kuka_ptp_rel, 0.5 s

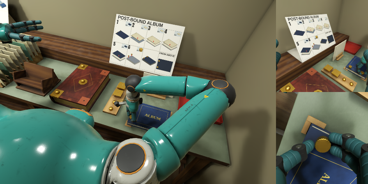R joints 100 62 -90 128 -91 73 -124, 355 -137 43, 0 0 -100, 86 51 0, 22, tips 0 -20 145, 12 18 145, -12 20 146. L joints 22 57 44 124 -69 68 -103, 402 304 384, 63 -77 -7, -77 -63 3, 126, tips 0 75 145, 12 -74 147, -12 -74 147. Torso joints 466. Base. Camera -59 -245 676, 68 14 -72, 28 -96 7

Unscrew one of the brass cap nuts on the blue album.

R: PTP_REL {A1 -0.10, A2 -0.60, A3 -0.24, A4 -0.25, A5 -0.32, A6 0.32, A7 60.27}
R: GRIP(27.0)
R: SET_thumb({thumb_x 0.0, thumb_y -1.7, thumb_z -0.1})
R: SET_index({index_x 0.0, index_y 3.0, index_z 1.1})
R: SET_middle({middle_x 0.0, middle_y 2.3, middle_z 0.2})
L: PTP_REL {A1 -0.16, A2 -0.18, A3 -0.19, A4 -0.07, A5 -0.08, A6 0.03, A7 -0.18}
SET_torso({t1 0.9})
